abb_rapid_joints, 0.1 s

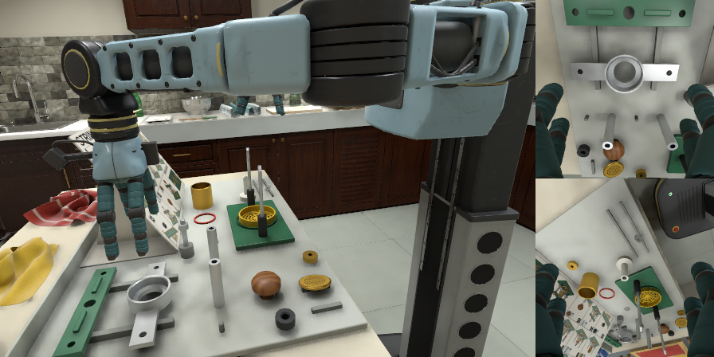R joints 85 89 -70 126 -74 89 60, 377 -293 252, 9 24 -97, -94 35 0, 112, tips 18 -66 131, 19 66 131, -19 66 131, -19 -66 131. L joints 89 38 -89 67 -91 90 -51, 585 256 163, 0 0 -100, 17 -99 0, 110, tips 19 63 132, 19 -62 132, -19 -63 132, -19 63 132. Torso joints 753. Base. Camera 398 680 377, -3 -94 -34, -100 5 -4
T_ROB_R: MoveAbsJ [84.5,88.5,-69.7,126.2,-73.8,88.8,59.7], vmax, fine, tool0;
T_ROB_R: g_MoveTo 111.7;
T_ROB_R: Set_thumb [18.1,-66.3,131.1];
T_ROB_R: Set_index [18.6,66.5,130.8];
T_ROB_R: Set_middle [-18.6,66.4,130.8];
T_ROB_R: Set_ring [-18.6,-66.4,131.1];
T_ROB_L: MoveAbsJ [88.7,37.9,-89.1,67.5,-91.2,89.6,-50.8], vmax, fine, tool0;
T_ROB_L: g_MoveTo 109.7;
T_ROB_L: Set_thumb [18.8,63.5,131.7];
T_ROB_L: Set_index [18.6,-62.5,131.8];
T_ROB_L: Set_middle [-18.6,-63.1,132.1];
T_ROB_L: Set_ring [-18.6,63.1,132.2];
Set_torso [753.4];
Set_base [0.0,0.0,0.0];

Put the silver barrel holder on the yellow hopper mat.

T_ROB_R: MoveAbsJ [84.4,88.5,-69.8,126.3,-73.8,88.7,59.7], vmax, fine, tool0;
T_ROB_R: Set_thumb [18.1,-66.2,131.1];
T_ROB_R: Set_index [18.6,66.4,130.9];
T_ROB_R: Set_middle [-18.6,66.3,130.9];
T_ROB_R: Set_ring [-18.6,-66.3,131.1];
T_ROB_L: MoveAbsJ [85.8,37.7,-90.5,67.1,-92.0,85.7,-50.9], vmax, fine, tool0;
T_ROB_L: g_MoveTo 96.3;
T_ROB_L: Set_thumb [18.8,54.5,130.7];
T_ROB_L: Set_index [18.6,-53.4,130.8];
T_ROB_L: Set_middle [-18.6,-55.1,131.1];
T_ROB_L: Set_ring [-18.6,55.1,131.2];
Set_base [-0.1,0.0,0.0];
